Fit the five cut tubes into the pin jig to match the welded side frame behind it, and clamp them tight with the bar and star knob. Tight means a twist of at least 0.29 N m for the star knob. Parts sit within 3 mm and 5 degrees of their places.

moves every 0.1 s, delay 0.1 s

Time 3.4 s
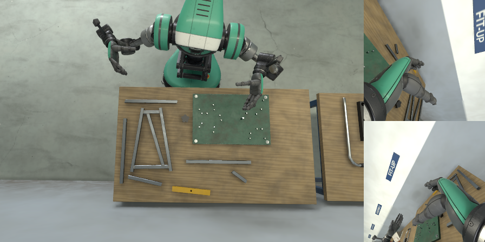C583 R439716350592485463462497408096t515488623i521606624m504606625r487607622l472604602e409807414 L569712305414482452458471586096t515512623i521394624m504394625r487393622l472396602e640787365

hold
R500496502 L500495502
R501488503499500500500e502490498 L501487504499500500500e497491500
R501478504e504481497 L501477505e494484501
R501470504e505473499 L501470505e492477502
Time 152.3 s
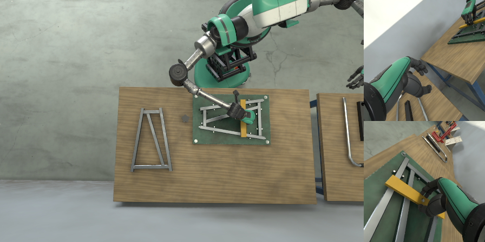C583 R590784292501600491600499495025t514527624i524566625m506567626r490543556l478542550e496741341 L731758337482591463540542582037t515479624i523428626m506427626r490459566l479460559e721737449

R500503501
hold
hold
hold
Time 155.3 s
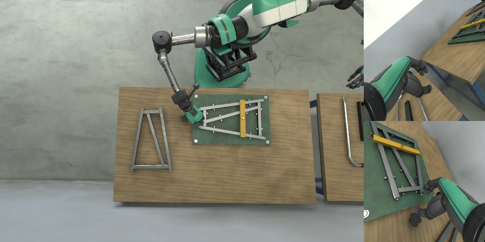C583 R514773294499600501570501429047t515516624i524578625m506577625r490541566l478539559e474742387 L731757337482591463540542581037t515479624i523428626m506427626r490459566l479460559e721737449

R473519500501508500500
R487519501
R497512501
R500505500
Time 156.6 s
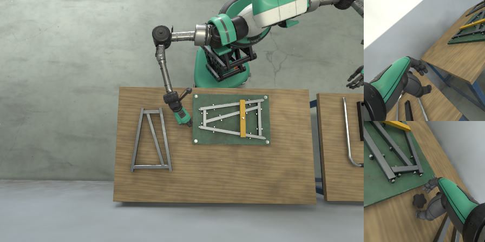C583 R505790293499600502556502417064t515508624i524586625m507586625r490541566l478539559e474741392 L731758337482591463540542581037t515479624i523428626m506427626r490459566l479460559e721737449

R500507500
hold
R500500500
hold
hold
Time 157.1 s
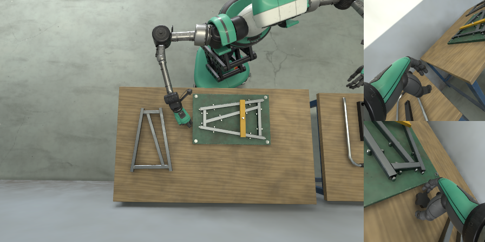C583 R505793293500600501556501417064t515507624i524586625m507586625r490541566l478539559e474741392 L731757337482591463540542581037t515479624i523428626m506427626r490459566l479460559e721737449

hold
Rt500504500i500497500m500497500
Rt500509500i500491500m500492500
Rt500513500i500488500m500488500
Rt500512500i500488500m500488500
Rt500510500i499489500m500489500
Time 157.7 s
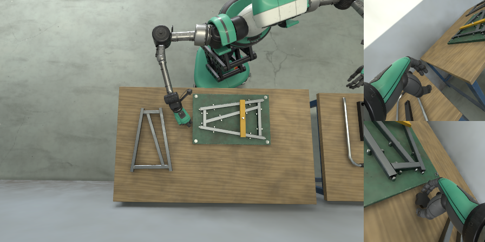C583 R505793293500600501556501417042t515518624i524575625m507575625r490541566l478539559e474741392 L731757337482591463540542581037t515479624i523428626m506427626r490459566l479460559e721737449

Rt500498500i499499500m499500500
Rt501515497i499493499m499494498r500500498l501501499
Rt503533490i498486496m499487495r500500497l501501498
Rt505544483i498479494m500481493l501501497
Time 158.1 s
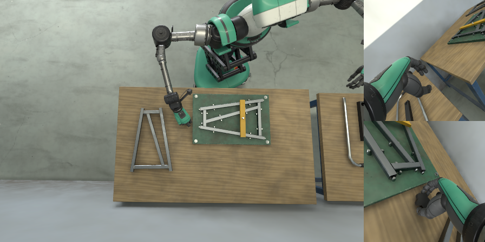C583 R505793293499600501556501417040t515519624i524574626m506574625r490541565l479539559e474741392 L731758337482591463540542581037t515479624i523428626m506427626r490459566l479460559e721737449

Rm500481493r500500497
Rt505543483i497475493m500478492r500500497l500500498
Rt504542483l500500498
Rt504540484i497476493m499479492r500500497l500500498
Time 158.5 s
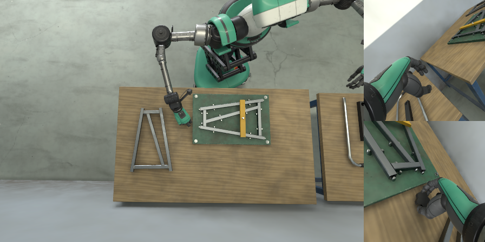C583 R505793293500600501556501417037t515521624i524573626m507573625r490541561l479540555e474741392 L731757337482591463540542581037t515479624i523428626m506427626r490459566l479460559e721737449

Rt504537486i498479494m499481493l501501498
R500493500t503533489i498482495m499484495r500501497l500501498
R500480500t503530491i498483496m500485496l500501498e500503500
R502465500t502529491r500501497
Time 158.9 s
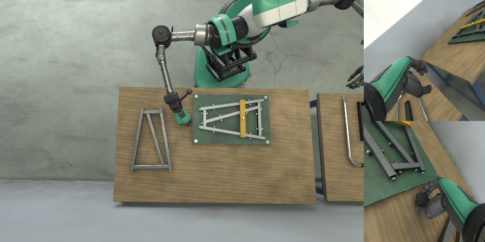C583 R505790293500600502556502417038t515521624i524573626m506573625r490541558l479541553e474742392 L731757337482591463540542581037t515479624i523428626m506427626r490459566l479460559e721737449

R504453500500499500500t502528492i498484496m500486495l500501498
R516453499500495500500t502527492m500486495r499501498
R533461499500490500500t502526493i498485497m500487496
R548475498500486500500t502527493r499501499
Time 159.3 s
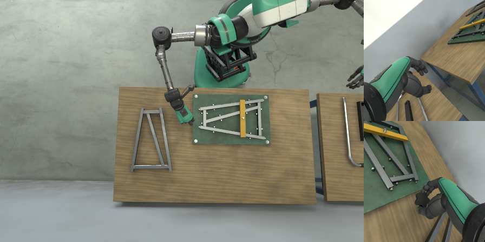C583 R511773293499600501561501421038t515520624i524573625m506573625r490542556l478542551e474741388 L731757337482591463540542581037t515479624i523428626m506427626r490459566l479460559e721737449

R556486498500484499500t503529491i498484496m499486495
R559493499500483499500
R559495499500483500500
R559497499500483500500t503532490i498483496m500485495
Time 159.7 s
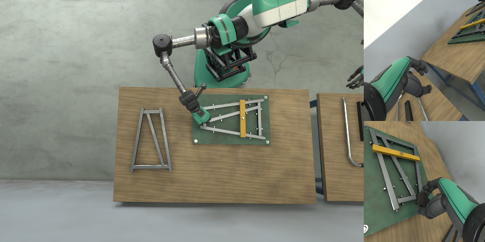C583 R534769292499600501578501437038t515520624i524573626m506572625r489543556l478542551e476740376 L731758337482591463540542582037t515479624i523428626m506427626r490459566l479460559e721737449

R559498499500483499500t503533490i498482496
R559500499500483499500t503534489i497482495
R559501499500483499500t503533489
R559503499500483499500t503532490
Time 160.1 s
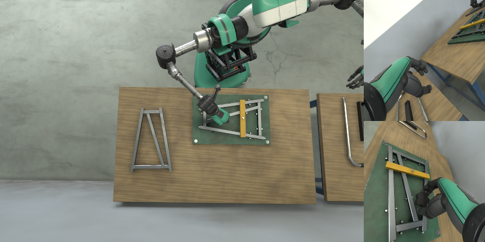C583 R555768292499600501589501455038t515520624i524573626m506572625r489543556l478542551e480739364 L731757337482591463540542582037t515479624i523428626m506427626r490459566l479460559e721737449

R559505499500484499500
R556508500499484499500e527499462
R552509500499485499500e528498466
R543508500499488500500i498483496e524498473
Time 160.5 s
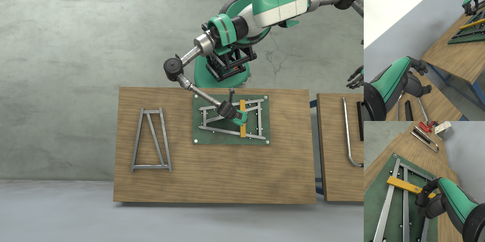C583 R580771291500600501598500479038t515520624i524573625m506572625r489543556l478542551e493739344 L731757337482591463540542581037t515479624i523428626m506427626r490459566l479460559e721737449

R533507500500491500500
R520504499500494499500
R509500500
hold
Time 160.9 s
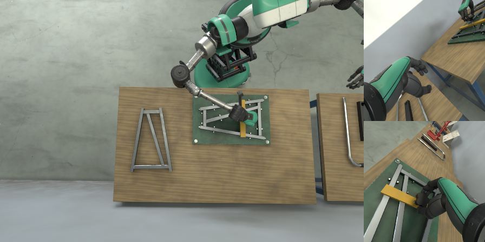C583 R590773291500600501599500488038t515520624i524573626m506572625r489543556l478542551e499739338 L731758337482591463540542582037t515479624i523428626m506427626r490459566l479460559e721738449

Rt502531491
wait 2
R500500500
hold
R500500500
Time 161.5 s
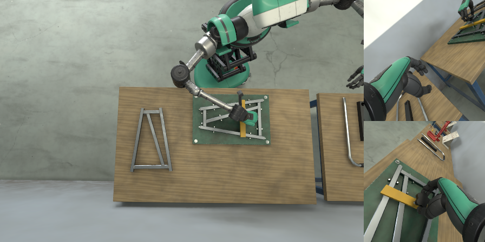C583 R590773291501600501599500488038t514520624i524573626m506572625r489543556l478542551e499739338 L731758337482591463540542581037t515479624i523428626m506427626r490459566l479460559e721738449

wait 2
R499503502500500502500
R499506503
R500506503500500502500
R500505501
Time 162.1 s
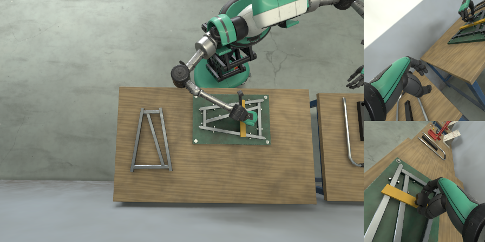C583 R590775292499600501599501488038t514520624i524573626m506572625r489543556l478542551e499739338 L731758337482591463540542581037t515479624i523428626m506427626r490459566l479460559e721738449

R500505500
R499505500
R499505500
R500505500
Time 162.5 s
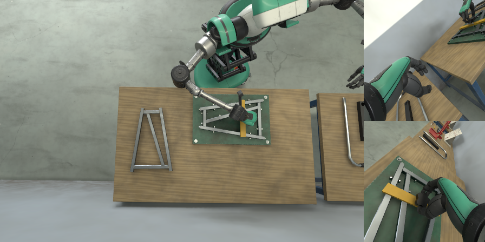C583 R590777292498600501599502488038t514520624i524573626m506572625r489543556l478542551e499740338 L731758337482591463540542581037t515479624i523428626m506427626r490459566l479460559e721738449

R500505500
R500503500
R499502501
hold
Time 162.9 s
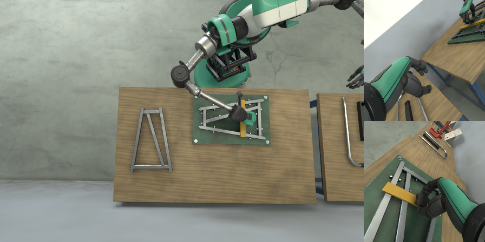C583 R590779292498600501599502488038t514520624i524573626m506572625r489543556l478542551e499740338 L731757337482591463540542581037t515479624i523428626m506427626r490459566l479460559e721737449

hold
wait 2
R499502501500520501500
R499502502500541501500
R500502502499552501500
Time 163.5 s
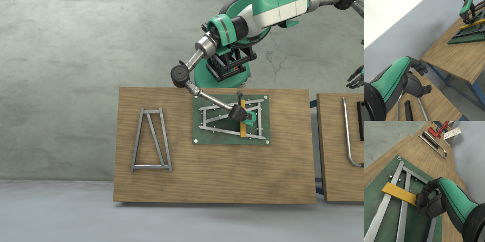C583 R590779292498600501598502480038t514520624i524573626m506572625r489543556l478542551e498740339 L731758337482591463540542582037t515479624i523428626m506427626r490459566l479460559e721738449

R500502502500553501500
R500503502500555501500e509495492
R501503502500556501500
R501503502499557501500
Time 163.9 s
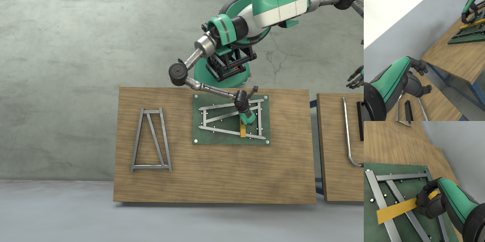C583 R590779292498600501559502419038t512520624i524573626m506573625r489543556l478542551e497739340 L731758337482591463540542582037t515479624i523428626m506427626r490459566l479460559e721737449

R501503502499557502500e538494471
R502503502500557502500
R502503502500557502500
R502504502500557501500t506530491e552487477
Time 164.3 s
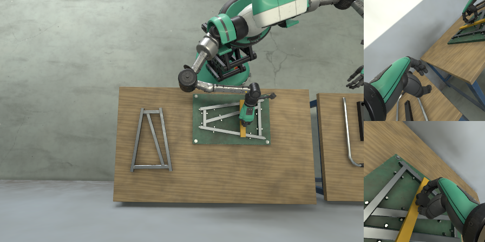C583 R590779291499600500475500403038t512520624i524573626m506573625r489543556l478542551e515737328 L731758337482591463540542582037t515479624i523428626m506427626r490459566l479460559e721737449

R502504501500556501500e549473484
R501503501500540502500e534472492
R501503501500519502500t506532490i498482495m500483495
hold
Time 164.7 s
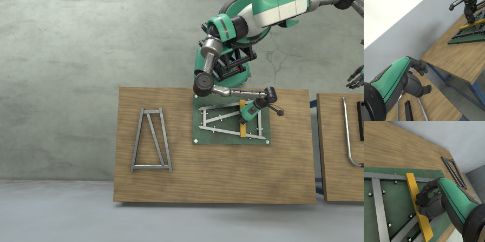C583 R590779291499600500424499435038t513521624i524573626m506573625r489543556l478542551e528729324 L731757337482591462540542581037t515479624i523428626m506427626r490459566l479460559e721737449

hold
hold
hold
R501502500501499500500t505528492i498484496m500485495
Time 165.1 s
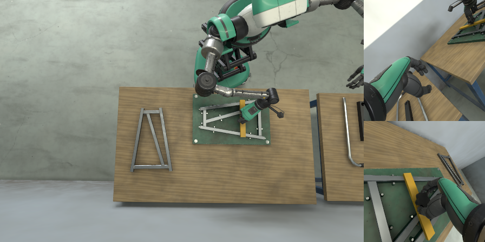C583 R590779292498600500422498438038t513521624i524573625m506573625r489543556l478542551e529728324 L731757337482591463540542581037t515479624i523428626m506427626r490459566l479460559e721737449

R501501500501498500500t502512498i499493499m500494498e500495501
R500500500500496500500t500499500i500501500m500501500e498493502
R500500500500493500500e495492503
R500500499500487500500t499498500i500501500m500502500e492489505
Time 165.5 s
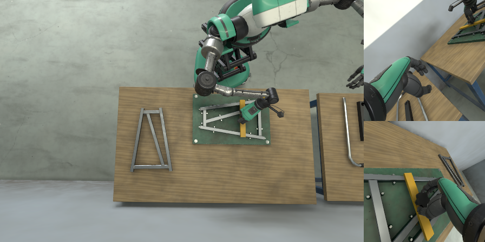C583 R590779292498600501424499435041t514519624i524575626m506575625r489543556l478542551e529726324 L731757337482591463540542581037t515479624i523428626m506427626r490459566l479460559e721737449

R500499500500480500500t500498500i500502500m500502500e484486508
R499499500501466499500t500496500i500504500m500504500r500500501
R499500501501453499500t501491500i500508500m500509500r501497503l500499501
R499500501501445499500t501493500r500498506l501498505
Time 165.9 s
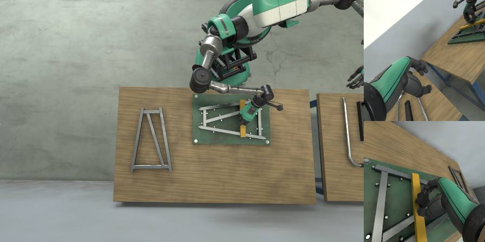C583 R590779291498600501452500412047t514516624i524578626m506578625r490542556l478542551e522723327 L731758337482591463540542581037t515479624i523428626m506427626r490459566l479460559e721737449

R498499501501443499500t501496500i500503500m500504500r500499504l500499504
R498499501501443499500r500500507l501499506
R498500501500443499500m500498500
R499500500500444498500m500499500l501499504
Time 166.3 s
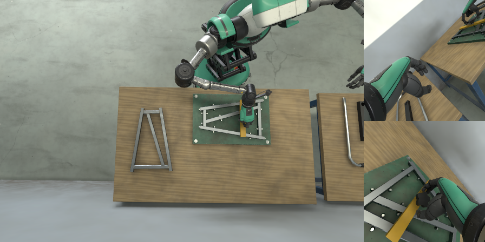C583 R590779292497600501537502407058t515510624i524583626m506584625r490540564l479540557e500731338 L731757337482591463540542581037t515479624i523428626m506427626r490459566l479460559e721737449

R499499498501446498500l500500502e482508515
R499499498501448498500r500500501
R499499498500448498500l500500501
R499501498501448499500
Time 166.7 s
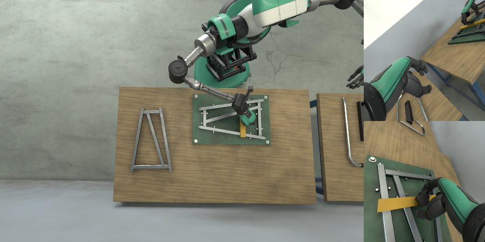C583 R589779292497600501586503449057t515510624i524583626m506583625r490540566l479539559e496733342 L731757337482591462540542581037t515479624i523428626m506427626r490459566l479460559e721737449

R500500498501447499500
R501500498502446499500e526497478
R501500499502444499500
R501499499501443500500e542495472
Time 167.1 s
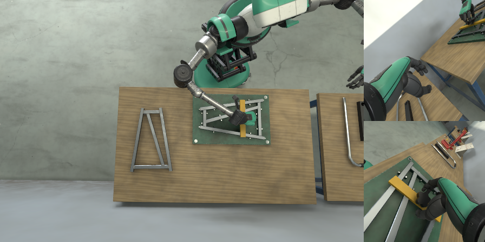C583 R589779291498600500595502531057t515510624i524583626m506583625r490540566l479539560e506733334 L731758337482591463540542582037t515479624i523428626m506427626r490459566l479460559e721737449

R501500500501443500500
R501500500501443500500e551495476
R502500501502443501500
R502499501501456501500
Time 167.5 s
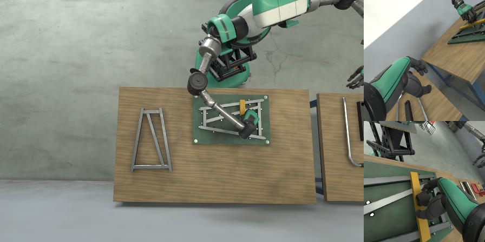C583 R589779291499600500545500589057t515510624i524583626m506583625r490540566l479539560e525732324 L731757337482591462540542581037t515479624i523428626m506427626r490459566l479460559e721737449

R501501501501478501500
hold
hold
hold
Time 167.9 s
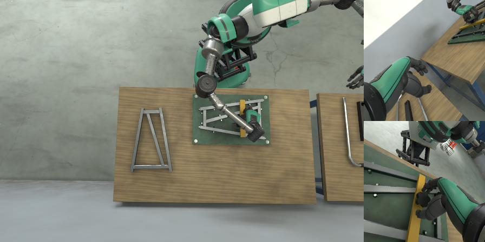C583 R590779291499600501527500596057t515510624i524583626m506583625r490540566l479539560e530732323 L731758337482591463540542581037t515479624i523428626m506427626r490459566l479460559e721737449

hold
Rt500501500m500499500
Rt500507500i500494500m500494500
Rt500512500i500488500m500488500
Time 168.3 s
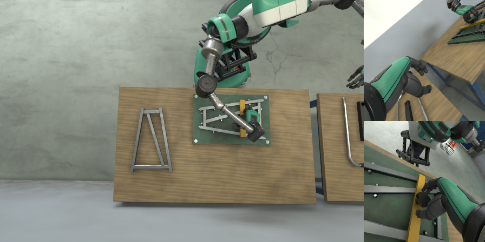C583 R590779291498600501527500596057t515511624i524582626m506583625r490540566l479539560e530732323 L731758337482591463540542581037t515479624i523428626m506427626r490459566l479460559e721737449

Rt500512500i500488500m500488500
Rt501506499i499497499m500497499r500500499l500500499
Rt502518496i498492498m500492497r500500497l500500498
Rt504534489i498484496m500485494l501500497
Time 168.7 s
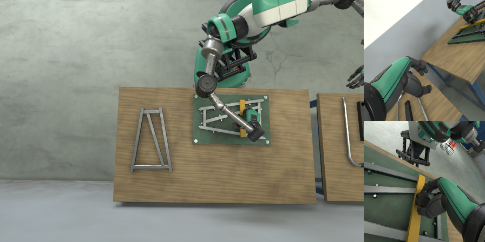C583 R590779291498600501527500596041t515520624i524575625m506575625r490540565l479539559e530732323 L731757337482591463540542581037t515479624i523428626m506427626r490459566l479460559e721737449

Rt504540485i498479495m499481493r500500497
Rr500500497l501501497
R499498501500514500500t505541483i497475493m499477491r500500497
R499498501499537500500t505539485i497476494m500478492r500500497l500500498e467499510
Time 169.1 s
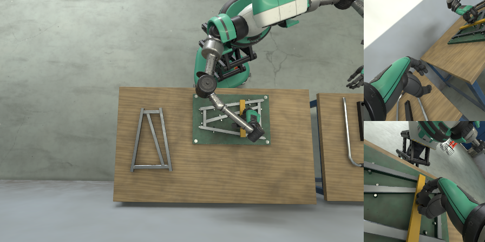C583 R590779291498600501528500596038t514522624i525575625m505575625r490540562l479540556e530732323 L731758337482591463540542581037t515479624i523428626m506427626r490459566l479460559e721737449

R498498501499554500500t505536487i497478494m500480493r500500497l500500498
R498498501499560500500t504529491i497483496m500484495l500500498
R498498500499561500500t504529491i498484496m500485495r500501497l500501498e449501528
R498498500499561499500t504525493i498486497m500487496l500501498
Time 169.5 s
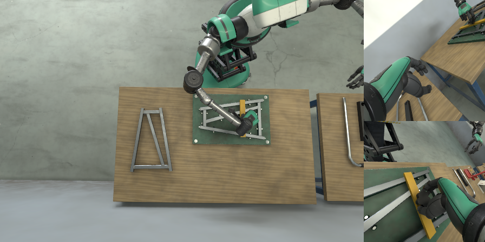C583 R589779291497600501590503544038t514521624i524575625m506574625r490540558l479540553e509733331 L731757337482591463540542581037t515479624i523428626m506427626r490459566l479460559e721737449

R498498501499559499500t503523494m500488497
R499498501499555499500t503521495i498487498r499501499l500501499e470498525
R499498501498553499500l500501499
R500498501498551500500t502523494i498486497r500501499
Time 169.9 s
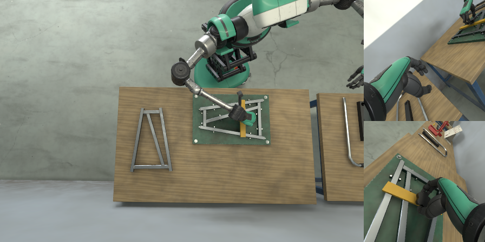C583 R589780292497600502597503477039t515521624i524575625m506574625r490541557l478541551e499733339 L731757337482591463540542581037t515479624i523428626m506427626r490459566l479460559e721737449

R500498502499551500500r500502499
R500498501499552501500t502524493i498485497m500487496
R501498501499554501500t503527493i498484497m500486496e514489488
R501498501499556501500t503527492
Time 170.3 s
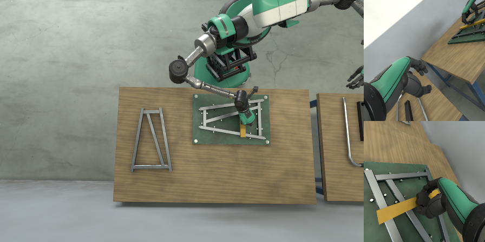C583 R590780292498600502550503414038t514521624i524575625m506574625r490543556l478542551e498731340 L731758337482591463540542582037t515479624i523428626m506427626r490459566l479460559e721737449

R501498501498559501500e538480475
R501498500498560501500t503526493
R501498499498561502500t503525493i498485497m500487496e554479473
R501497499499561502500
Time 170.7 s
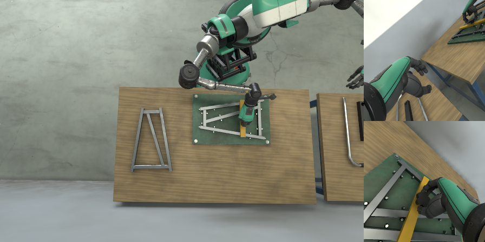C583 R590779292499600501482501402038t514521624i524574626m506574625r490543556l478542551e509725333 L731758337482591463540542582037t515479624i523428626m506427626r490459566l479460559e721737449

R501497499499560502500t503524493i499487497m500489496e556484482
R500497499499544501500t503524494e540485491
R500497499499522501500i499488497m500489497
hold
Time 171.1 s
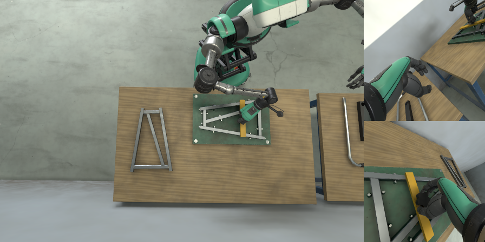C583 R590779292499600501423500437038t513520624i525574625m506574625r490543556l478542551e529719326 L731758337482591463540541582037t515479624i523428626m506427626r490459566l479460559e721738449

Rt504523495i498489498
Rt504522495m500489497
Rt503515497i499493499m500493498
R500497499499498501500t500504500i500498500m500499500
